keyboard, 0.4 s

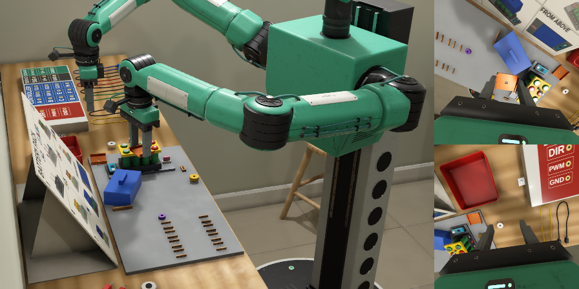R -345 781 1735, 0 100 0, -24 0 97, 58. L -170 779 1461, 0 100 0, -62 0 78, 47. Camera 1767, 1 46 89, 100 -3 0

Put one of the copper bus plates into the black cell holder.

L> r1 w78 e13 x4
